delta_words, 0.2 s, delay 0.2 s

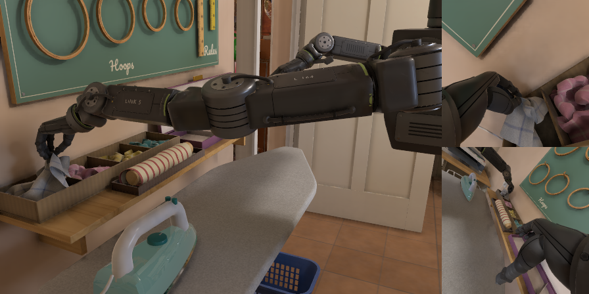R 201 207 1237, -24 97 -8, -91 -25 -33, 81, tips 13 -11 103, 18 90 104, 4 89 105, -11 91 102, -24 88 85. L -386 281 839, -33 94 9, 91 34 -25, 0, tips 15 -41 101, 19 -51 106, 3 -45 103, -11 -44 103, -23 -45 92. Base. Camera 1366, 0 30 95, 100 0 0

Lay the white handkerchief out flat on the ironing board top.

R up 4t500500500i500500500m500500500r500500500l500500500 L up 4t501481490i498519493m500503498r500501500l500501500
